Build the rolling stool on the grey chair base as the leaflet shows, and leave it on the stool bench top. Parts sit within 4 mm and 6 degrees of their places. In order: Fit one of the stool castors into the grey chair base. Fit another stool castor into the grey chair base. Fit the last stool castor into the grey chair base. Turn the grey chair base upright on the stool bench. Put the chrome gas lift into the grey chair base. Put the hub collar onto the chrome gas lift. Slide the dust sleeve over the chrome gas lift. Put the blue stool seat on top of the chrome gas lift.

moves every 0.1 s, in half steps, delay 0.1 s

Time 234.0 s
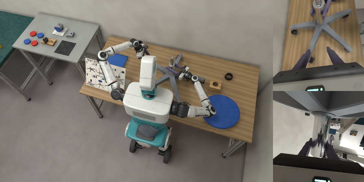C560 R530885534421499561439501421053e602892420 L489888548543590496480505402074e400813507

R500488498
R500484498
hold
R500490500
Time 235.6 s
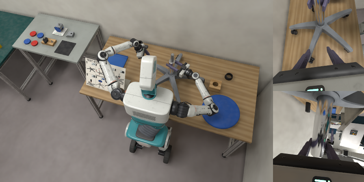C560 R530872534421499561439501421053e606885422 L489888548543590496480505402074e400813507

R498450500
R500454500
R502464500
R502472500
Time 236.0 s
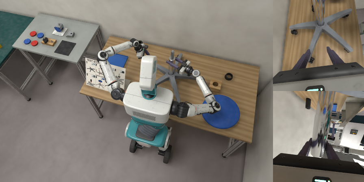C560 R530863534421499561439501421053e609880424 L489888548543590496480505402074e400813507

R500478498
R500484498
R500490500
hold
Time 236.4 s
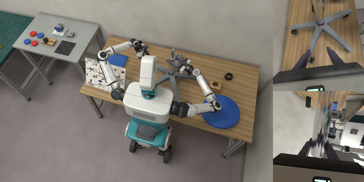C560 R530860534421499561439501421053e609878425 L489888548543590496480505402074e400813507

hold
hold
R500500498
R498504498
R498508500
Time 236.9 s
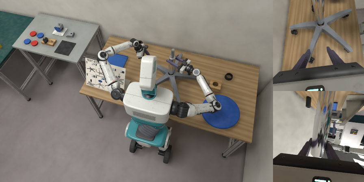C560 R530861534421499561439501421053e609879424 L489888548543590496480505402074e400813507

R500514500
R500520498
R502524500
R502528500e495512495
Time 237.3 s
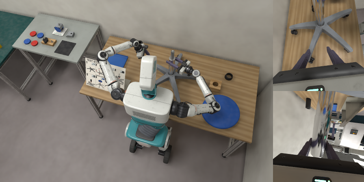C560 R530865534421499561439501421053e608882424 L489887548543590496480505402074e400813507

R500534500
R498534498
R498534498
R500534500
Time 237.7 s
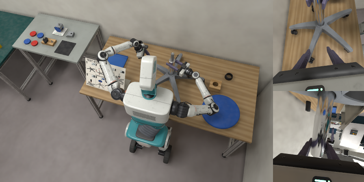C560 R530873534421499561439501421053e606885422 L489888548543590496480505402074e400814507

R500534500
R500530500
R498524498
R498518498
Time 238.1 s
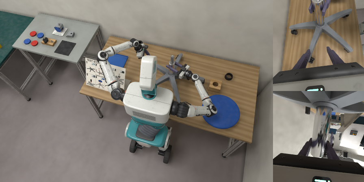C560 R530881534421499561439501421053e603890421 L489888548543590496480505402074e400814507

R498516500
R498514500
R498510500
R498506498
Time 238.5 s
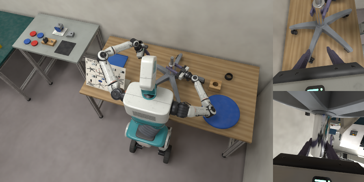C560 R530885534421499561439501421053e602891421 L489887548543590496480505402074e400814507

R500506498
R498508498
R498512500
R500514500
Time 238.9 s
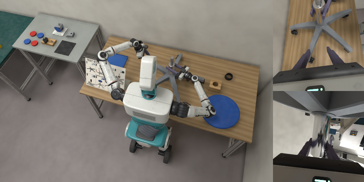C560 R530885534421499561439501421053e601892420 L489887548543590496480505402074e400813507

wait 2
R498510498
R498506498
R498502498
R498498498
R498494500
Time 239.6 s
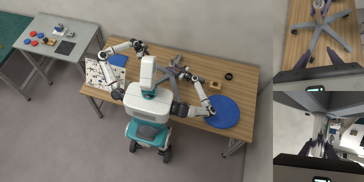C560 R530885534421499561439501421053e601892420 L489888548543590496480505402074e400814507

R498492500
hold
hold
R498490498500498500500
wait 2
R498496500500498500540
R498498500500498500540
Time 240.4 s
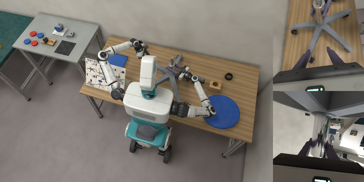C560 R530885534421499561439501421053e601892420 L489888549543590496480505402074e400813507

R498498500500498500540
R498498500500498500540
R500510500498500498527
hold
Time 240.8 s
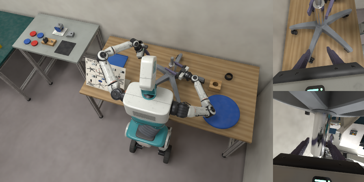C560 R530884534421498561439501421092e601892421 L489887548543590496480505402074e400813507

hold
hold
hold
hold
